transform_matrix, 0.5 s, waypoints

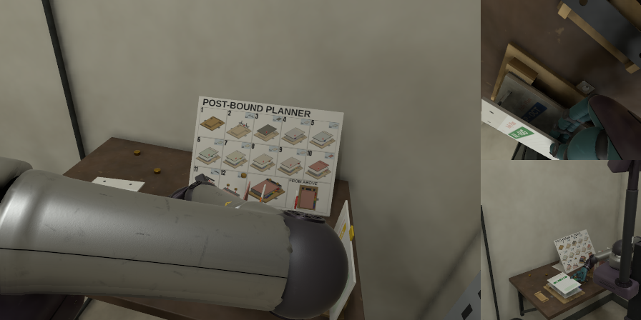R 447 42 82, 10 99 6, -4 6 -100, 0, tips 15 40 125, 24 53 125, 8 54 125, -10 43 56, -22 42 51. Base. Camera -56 -287 592, 84 9 -53, 15 -99 7
matrix: 0.994 -0.042 0.103 0.447 -0.101 0.063 0.993 0.042 -0.048 -0.997 0.059 0.082; gripper: 0.000; thumb: 0.015 0.040 0.125; index: 0.024 0.053 0.125; middle: 0.008 0.054 0.125; ring: -0.010 0.043 0.056; little: -0.022 0.042 0.051
base: 0.000 0.000 0.000

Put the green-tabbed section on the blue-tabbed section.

matrix: 0.993 -0.043 0.113 0.446 -0.111 0.063 0.992 0.043 -0.050 -0.997 0.058 0.075; thumb: 0.017 0.064 0.114; index: 0.022 0.046 0.122; middle: 0.005 0.041 0.119; ring: -0.011 0.042 0.056; little: -0.021 0.042 0.051
